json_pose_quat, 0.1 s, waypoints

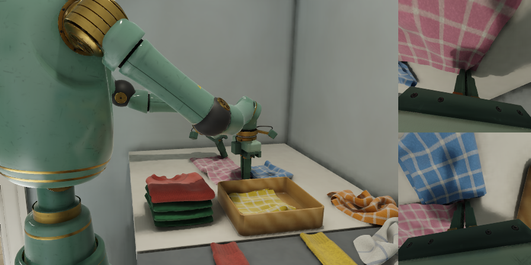R 533 -190 818, 2 0 -100, -28 -96 0, 6. L 622 24 819, 39 -12 -91, 28 96 0, 2. Base. Camera -233 -977 1222, 58 78 -24, 81 -59 1
{"right": {"position": [0.533, -0.190, 0.818], "rotation": [0.000, 0.990, -0.144, 0.012], "gripper": 0.006}, "left": {"position": [0.622, 0.024, 0.819], "rotation": [0.208, 0.138, 0.968, -0.032], "gripper": 0.002}, "base": [0.000, 0.000, 0.000]}

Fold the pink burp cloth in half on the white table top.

{"right": {"position": [0.530, -0.189, 0.832], "rotation": [0.001, 0.989, -0.144, 0.012], "gripper": 0.001}, "left": {"position": [0.615, 0.026, 0.837], "rotation": [0.209, 0.139, 0.968, -0.028], "gripper": 0.000}}
